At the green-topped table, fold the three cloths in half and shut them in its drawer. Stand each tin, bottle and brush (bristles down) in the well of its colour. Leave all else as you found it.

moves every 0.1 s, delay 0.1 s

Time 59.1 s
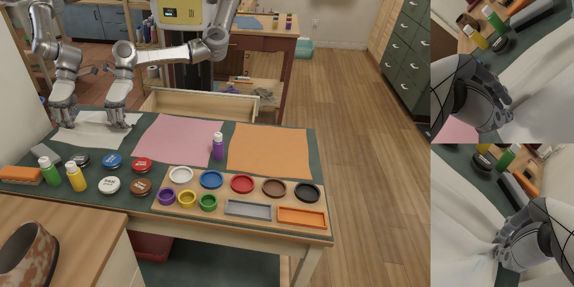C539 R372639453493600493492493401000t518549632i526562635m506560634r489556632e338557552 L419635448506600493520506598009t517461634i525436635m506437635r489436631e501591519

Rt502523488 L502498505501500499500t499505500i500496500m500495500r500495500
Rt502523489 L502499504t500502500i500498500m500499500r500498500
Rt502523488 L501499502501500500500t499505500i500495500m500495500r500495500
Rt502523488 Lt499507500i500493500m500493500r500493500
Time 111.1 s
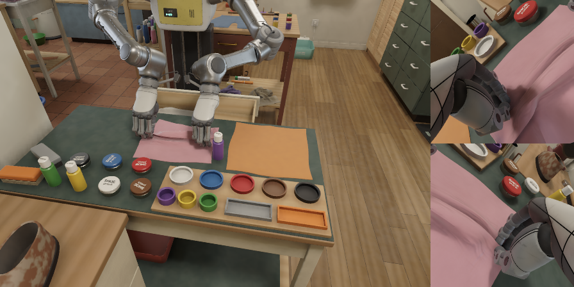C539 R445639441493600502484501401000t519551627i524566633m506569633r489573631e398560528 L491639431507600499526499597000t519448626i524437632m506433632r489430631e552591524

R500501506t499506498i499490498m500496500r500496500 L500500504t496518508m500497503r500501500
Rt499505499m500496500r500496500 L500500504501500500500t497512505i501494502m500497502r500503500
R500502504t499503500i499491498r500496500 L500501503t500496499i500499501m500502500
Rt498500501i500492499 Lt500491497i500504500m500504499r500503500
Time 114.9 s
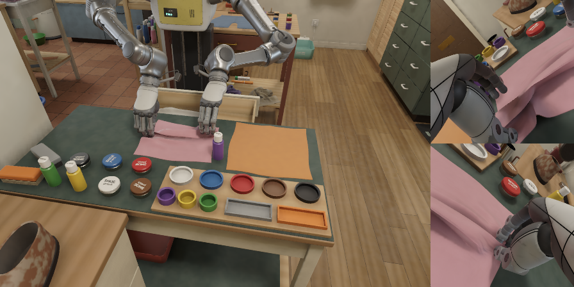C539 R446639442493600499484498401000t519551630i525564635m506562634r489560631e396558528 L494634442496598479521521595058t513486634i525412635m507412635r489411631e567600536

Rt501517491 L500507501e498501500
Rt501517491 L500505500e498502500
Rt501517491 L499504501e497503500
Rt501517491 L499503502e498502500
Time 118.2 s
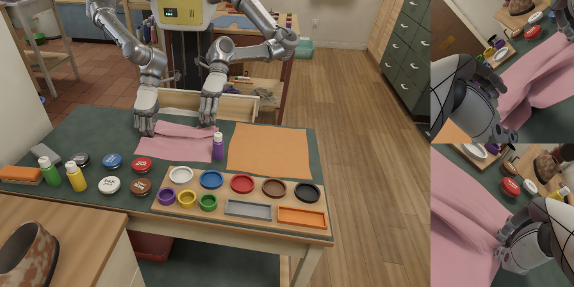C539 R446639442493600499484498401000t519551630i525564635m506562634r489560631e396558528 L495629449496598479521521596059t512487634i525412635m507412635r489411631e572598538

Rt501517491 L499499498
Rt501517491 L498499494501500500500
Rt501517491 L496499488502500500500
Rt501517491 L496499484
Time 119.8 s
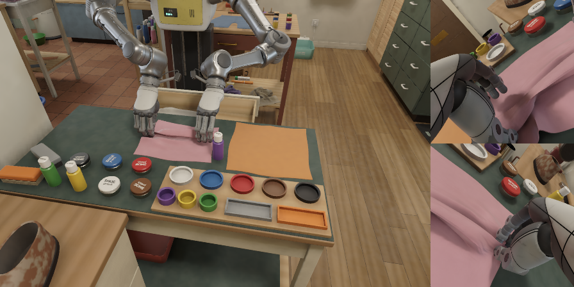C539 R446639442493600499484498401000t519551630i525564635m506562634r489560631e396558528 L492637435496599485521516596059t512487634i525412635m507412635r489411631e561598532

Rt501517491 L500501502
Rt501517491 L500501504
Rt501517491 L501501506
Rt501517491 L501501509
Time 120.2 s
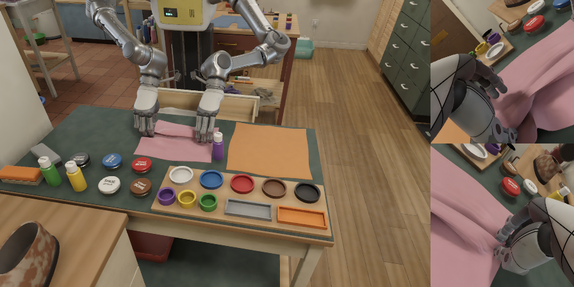C539 R446639442493600499484498401000t519551630i525564635m506562634r489560631e396558528 L492637436496599485521516596057t513486634i525412635m507412635r489411631e561599532

Rt501517491 L501500511
Rt501517491 L501500511e505500503
Rt501517491 L502501511t499505500e505500503
Rt501517491 L502501512t499506500e505501504
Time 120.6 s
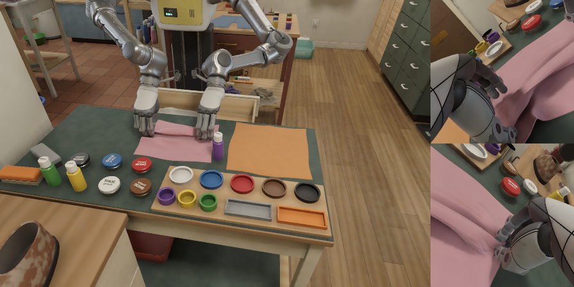C539 R446639442493600499484498401000t519551630i525564635m506562634r489560631e396558528 L493637440496599484521516596055t513483634i525412635m507412635r489411631e564599534

Rt501517491 L502501512t499507501
Rt501517491 L501501511t499508501
Rt501517491 L501501510
Rt501517491 L501501510t499509500
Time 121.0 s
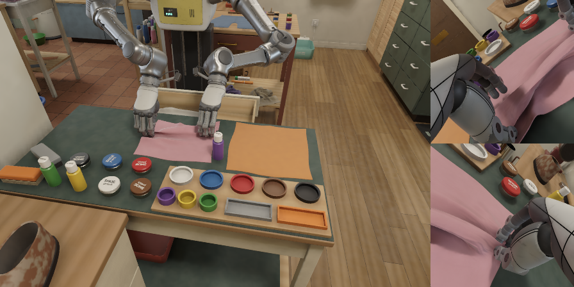C539 R446639442493600499484498401000t519551630i525564635m506562634r489560631e396558528 L493637444496599484521516596055t513483634i525412635m507412635r489411631e567599536

Rt501517491 L501502508
Rt501517491 L501501506t498509500
Rt501517491 L501496503t498510500
Rt501517491 L500492502
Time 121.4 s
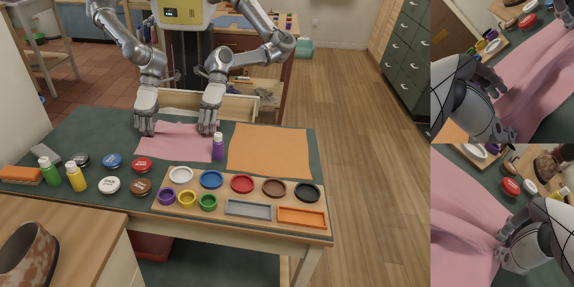C539 R446639442493600499484498401000t519551630i525564635m506562634r489560631e396558528 L494637447496599485521516596057t513486634i525412635m507412635r489411631e568600537

Rt501517491 L499488500t499506500
Rt501517491 L498487499t501496500
Rt501517491 L498488497t501494500
Rt501517491 L497490496t501494500
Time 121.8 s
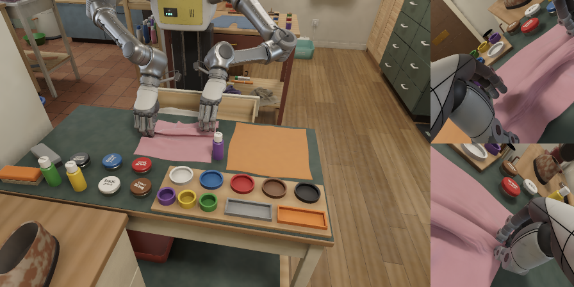C539 R446639442493600499484498401000t519551630i525564635m506562634r489560631e396558528 L494633446496599485521516596063t512491634i525412635m507412635r489411631e569598537

Rt501517491 L496491494
Rt501517491 L496492494
Rt501517491 L497495497
Rt501517491
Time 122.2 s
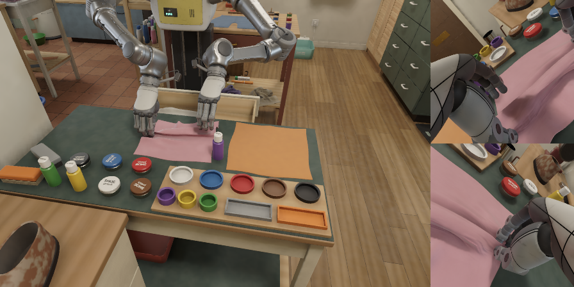C539 R446639442493600499484498401000t519551630i525564635m506562634r489560631e396558528 L493630443496599485521516597059t512487634i525412635m507412635r489411631e567596534

Rt501517491
Rt501517491
Rt501517491 L499499500t500498500i500501500m500501500r500501500
Rt501517491 L499500499500499499500t500496500i500502500
Rt501517491 L499501497501499498500t500491499i500505500m500502500r500503500
Rt501517491 L499502495502500498500t500498500i500503500m500503500r500503500
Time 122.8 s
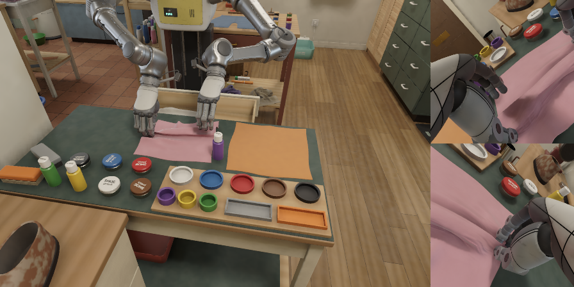C539 R446639442493600499484498401000t519551630i525564635m506562634r489560631e396558528 L493630443497599485521516597057t513486634i525413635m507412635r489412631e566596534

Rt501517491 L498503493503500497500t500497500i500502500m500502500r500504500
Rt501517491 L497504492503499496500t501488498i499507499m500505499r500504500
Rt501517491 L497505491503499496500t500498500i500503500m500502500
Rt501517491 L498506491504500496500t500498500i500504500m500504500r500505500
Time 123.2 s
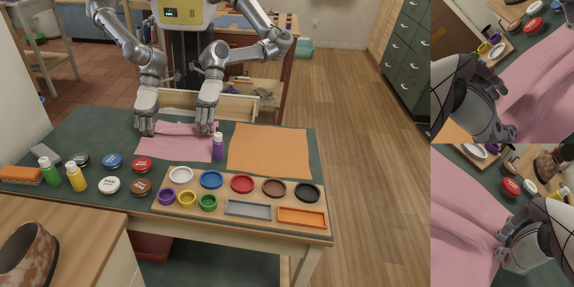C539 R446639442493600499484498401000t519551630i525564635m506562634r489560631e396558528 L492632440501599489520511597046t514479634i525418635m507416635r489416631e562595531

Rt501517491 L498505492503500497500i501502501m500504501
Rt501517491 L498505495502499498500
Rt501517491 L499506498t500497500i500501500m500500501
Rt501517491 L499507499500500499500t501490499i499505499m500501499
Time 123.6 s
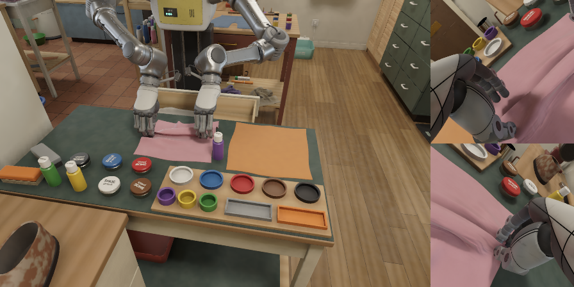C539 R446639442493600499484498401000t519551630i525564635m506562634r489560631e396558528 L492634437505600493520506598040t514477634i525422635m506420635r489421631e558593528

Rt501517491 L499507500t499500500i500501500m500501500
Rt501517491 L499506501i500499500
Rt501517491 L500506501500500500500
Rt501517491 L500504501
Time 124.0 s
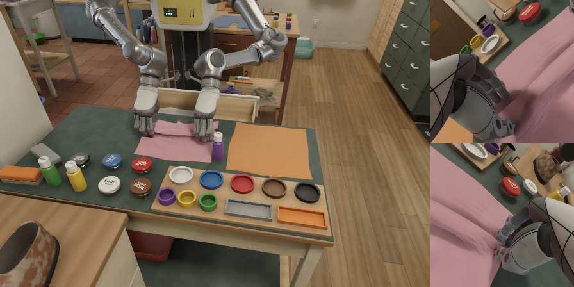C539 R446639442493600499484498401000t519551630i525564635m506562634r489560631e396558528 L492637436506600494520505598034t515473634i525424635m506421635r489421631e557595528

Rt501517491 L500503501
Rt501517491
Rt501517491 Lt500499501i500501501m500502500r500502500
Rt501517491 L500503501501500500500t500498500i500501500m500501500r500505500
Rt501517491 Lt500492499i500504499m500503499r500506500
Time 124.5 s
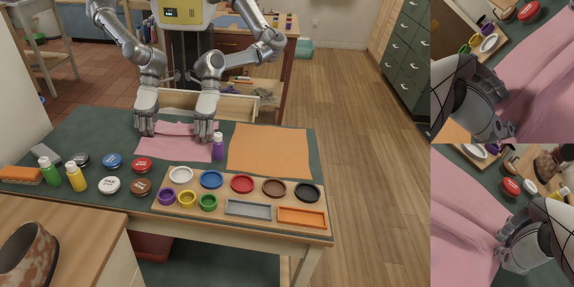C539 R446639442493600499484498401000t519551630i525564635m506562634r489560631e396558528 L492638436506600494520505598037t514476634i525422635m506422636r489422631e556595528

Rt501517491 Lt501485497i499509498m500505499r500506500
Rt501517491 L500503502501500499500t501483496i499508498r500503500
Rt501517491 L500503502502500499500t502476493i499510497m500506498r500502500e498497497
Rt501517491 L499501502502500500500t501485496i500506499m500505499r500502500
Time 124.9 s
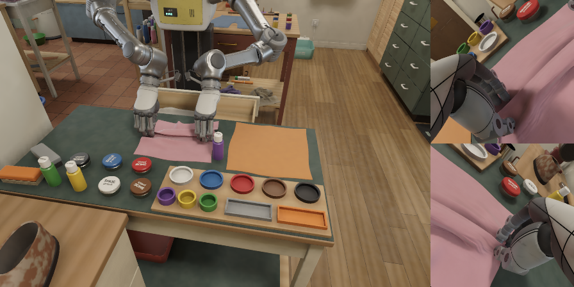C539 R446639442493600499485498401000t519551630i525564635m506562634r489560631e396558528 L492639437507600496520502598023t516468633i524430634m506427635r489429631e556595527

Rt501517492 L499501504502500500500t500492498i500507499m500505499r500503500
Rt501517492 L500500504502500499500t499496499i500506499m500504499r500503500
Rt501517491 L500501504502500499500t499497500i500506499m500504500r500504500
Rt501518491m500493497 L499501504t499497500i499506499r500504500
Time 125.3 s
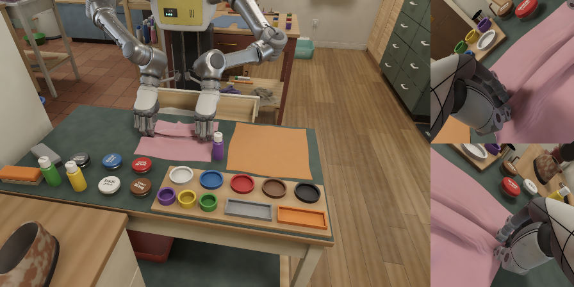C539 R446639442493600499484498401000t519551630i525564635m506562634r489560631e396558528 L492639437507600499520500598002t519452629i524435633m506433633r489431631e556593527

Rt501518491r500499500 L499501504501500500500t499497500m500503500
Rt501517491 L500501504t499494498i499508498m500504499r500503500
Rt501517491 L500502504t499495498r500503500
Rt501518491 L500502504t500491496i499511497m500505499
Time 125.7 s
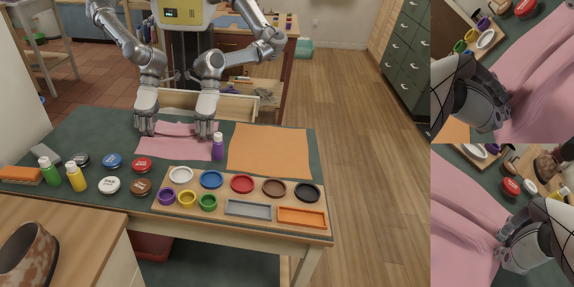C539 R446639442493600499484498401000t519551630i525564635m506562634r489560631e396558528 L492639438507600500520499598000t519452630i524435634m506436634r489436631e556593527

Rt501518491 L500502503499500500500t500486494i499513496m500506498r500502500
Rt501518491 L500502503498500500500t501485493i499514495
Rt501518491 L500502503498500500500t501484493i499515495m499507498r500502500
Rt501518491 Lt501483493
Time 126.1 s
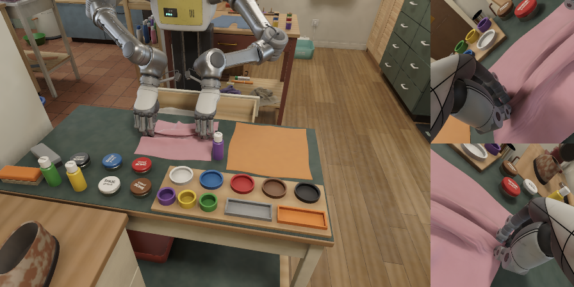C539 R446639442493600499484498401000t519551630i525564635m506562634r489559631e396558528 L492639439507600498520501598000t519452630i524436634m507437634r489438631e557594527

Rt501518491 Lt501483492i498516494
Rt501518491 L499502502500501500500t501482492i498517494m500508497r500502500
Rt501518491 Lt501482492
Rt501518491 L500502502500500500500t501482492
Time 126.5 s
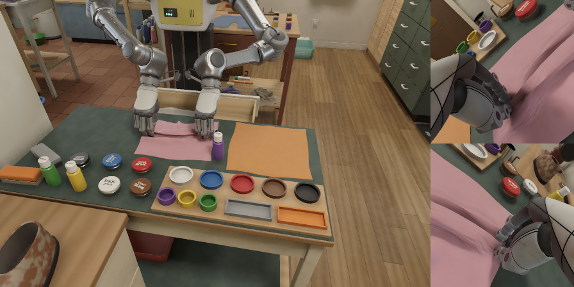C539 R446639442493600499484498401000t519551630i525564635m506562634r489559631e396558528 L492638439506600496520502598000t519452630i524436635m506438634r489440631e558594528

Rt501518491 Lt501481491i498518493m500508497r500501500
Rt501518491 Lt501481491
R500501502t501518491 L499502501t501481491
R500500502t501518491 L499501501t501481491
R500498502t501518491 L499500501t501480491
R500496503t501518491 L499497501t501480491
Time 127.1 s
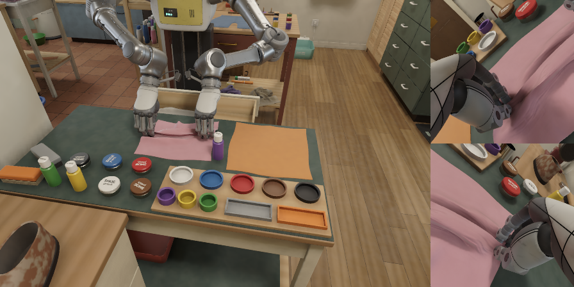C539 R446639442493600499484498401000t519551630i525564635m506562634r489559631e396558528 L492638439506600496520502598000t518452631i524436635m506438635r489442631e558594528

R500493503t501517491 L499494502t501480491m500509496r500501500
R500491502t501517491 L499491502t502480490
R500489502t501517491 L500488501t502480490i498519492
R500489503t501517491 L500488501t502480490
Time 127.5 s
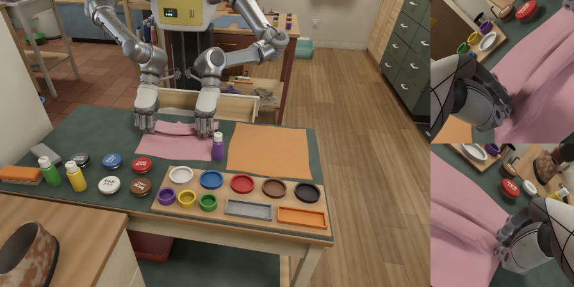C539 R446637443493600499485498401000t519552630i525564635m505561634r489559631e395557528 L492637439506600497520502598000t518451631i524435636m507438635r489443631e558594528

R499489503t501517491 L499489501t502480490
R499490503t501517491 L499490501t502480490
R499490502t501517491 L499490501t502480490
R500490502t501517491 L499490502t502480490
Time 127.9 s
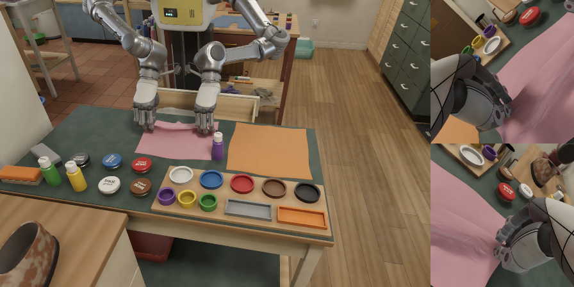C539 R446632443493600499485498401000t519552630i526564635m505561634r489559631e394554528 L492633439506600496520502598000t518451631i524435636m507438635r489443631e559592527

R500491502t501517491 L499490502t502480490
R500494502t501517491 Lt502480490
Rt501517491 Lt502480490
Rt501517491 Lt502480490
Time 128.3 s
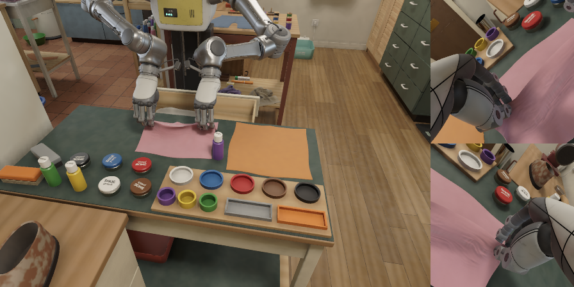C539 R446629444493600499485498401000t519552630i526564635m505561634r489559631e394552528 L492629439506600497520502598000t518451631i524435636m507438635r489443631e559590527

Rt501517491 Lt502480490
Rt501517491 Lt502480490
Rt501517491 Lt502480490
R499499502t501517491 Lt502480490
Rt501517491 Lt502480490
R498499502t501517491 Lt502480490
Rt501517491 Lt502480490
Rt501517491 Lt502480490
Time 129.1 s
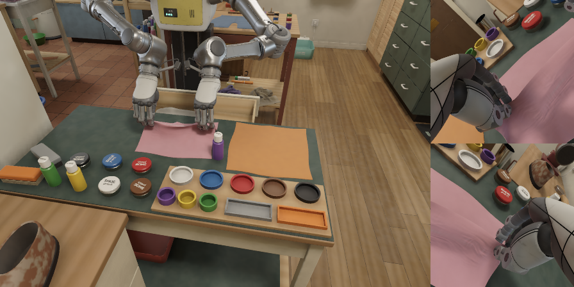C539 R446629444493600499485498401000t519552630i526564635m505561634r489559631e394552528 L492629439506600497520502598000t518451631i524435636m507438635r489443631e559590527

Rt501517491 Lt502480490
Rt501517491 Lt502480490
Rt501517491 Lt502480490
Rt501517491 Lt502480490
Rt501517491 Lt502480490
R500498502t501517491 L499498501t502480490
R500496502t501517491 L499495501t502480490
R499493502t501517491 L499492502t502480490
R498489503t501517491 L500489502t502480490
R499485504499499500500t501517491 L500486502t502480490
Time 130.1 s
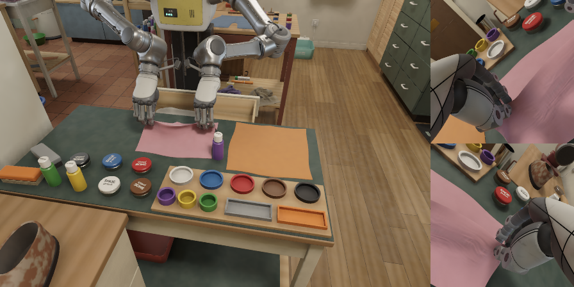C539 R446628444493600499485498401000t519552630i526564635m505561634r489559631e393551528 L492628439506600497520502598000t518451631i524435636m507438635r489443631e559590526

R500482504t501517491 L500483502500499500500t502480490
R500481504500498499500t501517491 L500481503t502480490
R499480504500498499500t501517491 L500480503t502480490e501489497
R499480504t501517491 L499480502499500501500t502480490e501489497
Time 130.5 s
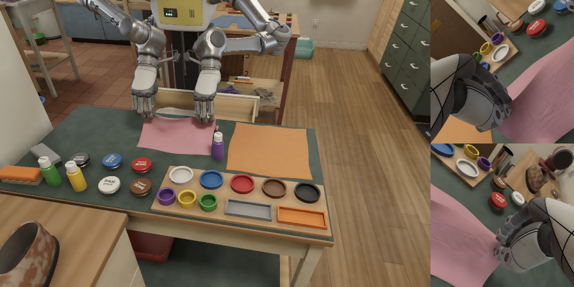C539 R446622445493600498486497401000t519552630i526564635m505561634r489559631e391547529 L492622439506600497519502598000t518451631i524435636m507438635r489443631e559587525

R499480504500499500500t501517491 L499480503t502480490
R499480504500498500500t501517491 L500481503500499500500t502480490
R499480503t501517491 L500481502500499500500t502480490
R500481505500498499500t501517491 L500480503t502480490
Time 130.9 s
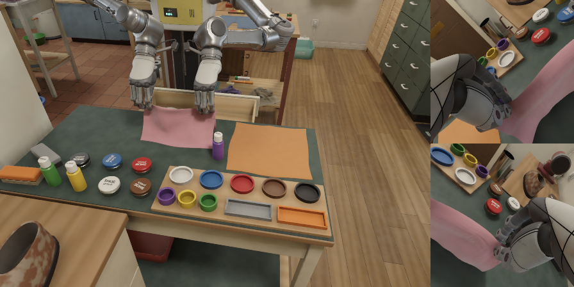C539 R446614446493600498489497401000t519552630i526564635m505561634r489559631e388542529 L492614440505600496519503598000t518451631i524435636m507438635r489443631e561583525

R502481508t501517491 L502481506500499501500t502480490
R504482512499499499500t501517491 L505482509t502480490
R510487518499501499500t501517491 L509486515500501500500t502480490
R513492523t501517491 L514490521t502480490
